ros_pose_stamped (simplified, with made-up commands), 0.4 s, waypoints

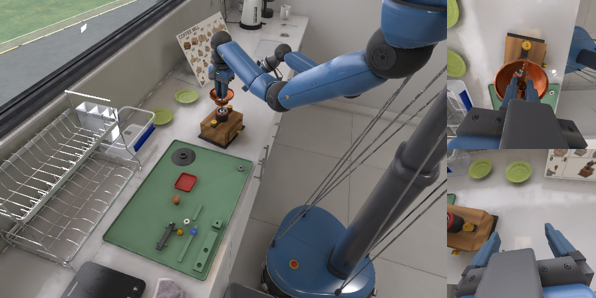R 621 -206 1002, 61 24 -75, 36 -93 0, 94. L 619 24 1070, 0 -1 -100, -100 0 0, 19. Base. Camera 91 845 1737, 37 -59 -71, -84 -54 1
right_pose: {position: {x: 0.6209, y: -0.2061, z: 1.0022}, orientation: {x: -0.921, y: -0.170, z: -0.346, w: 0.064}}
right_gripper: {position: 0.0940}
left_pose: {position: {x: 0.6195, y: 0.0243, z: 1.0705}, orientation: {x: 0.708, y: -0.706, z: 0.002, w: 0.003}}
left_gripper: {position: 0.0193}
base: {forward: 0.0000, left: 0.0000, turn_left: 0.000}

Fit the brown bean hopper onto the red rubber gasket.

right_pose: {position: {x: 0.6210, y: -0.2060, z: 1.0024}, orientation: {x: -0.921, y: -0.170, z: -0.346, w: 0.064}}
left_pose: {position: {x: 0.6193, y: 0.0248, z: 1.0454}, orientation: {x: 0.708, y: -0.706, z: 0.002, w: 0.003}}
left_gripper: {position: 0.0001}
